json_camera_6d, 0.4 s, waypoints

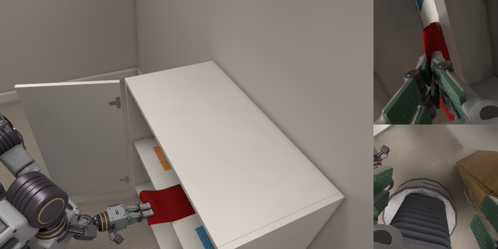R -269 295 665, -7 73 68, -34 62 -71, 112. L -146 319 1102, 88 -10 47, -24 75 61, 2. Camera 1480, 7 -73 -68
{"right": {"position": [-0.269, 0.295, 0.665], "rotation": [0.940, 0.276, -0.202, -0.335, 0.624, -0.706], "gripper": 0.112}, "left": {"position": [-0.146, 0.319, 1.102], "rotation": [0.419, 0.648, -0.636, -0.243, 0.755, 0.609], "gripper": 0.002}}

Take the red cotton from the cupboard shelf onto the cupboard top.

{"right": {"position": [-0.269, 0.296, 0.665], "rotation": [0.940, 0.275, -0.203, -0.335, 0.624, -0.706], "gripper": 0.112}, "left": {"position": [-0.163, 0.312, 1.081], "rotation": [0.418, 0.648, -0.637, -0.266, 0.758, 0.596], "gripper": 0.000}}
